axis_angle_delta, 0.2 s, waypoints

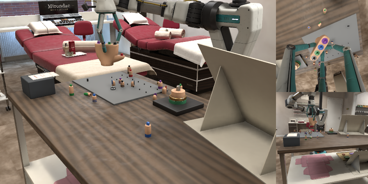R 536 -267 1056, 0 0 -100, -83 -56 0, 25, tips 0 -30 198, 10 9 196, -11 8 196. Base. Camera 1196 757 1285, -59 -74 -33, -78 63 -2

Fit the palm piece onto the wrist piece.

position: -1.6 4.9 0.0; rotation: 0.00 0.00 1.00 10.8; gripper: 1.0; thumb: 0.0 3.2 -0.9; index: -0.2 -2.2 -0.5; middle: 0.3 -2.1 -0.5
base: 0.0 0.0 0.0
